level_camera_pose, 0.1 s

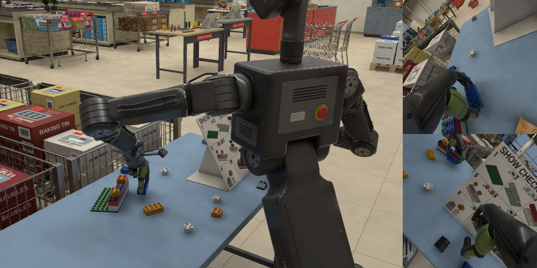R 221 649 1453, 0 100 0, -96 0 29, 26, tips 16 18 106, 16 76 108, 6 43 74, -10 40 67, -21 39 60. L -199 703 1333, 0 100 -1, -2 -1 -100, 58, tips 15 -11 124, 24 -83 125, 7 -83 125, -10 -40 63, -21 -40 56. Base. Camera 748, 1 35 94, 100 -2 0
R555662613500600500404500529026t500500500i500500500m500500500r500500500l500500500 L450676583500600499498499400058t500500500i500500500m500500500r500500500l500500500 B500500500

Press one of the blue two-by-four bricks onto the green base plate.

R555662613500600500404500529027t501499500l499501499 L448664583500600500497500400043t503463492i498521497m499519496r500500498l501499498
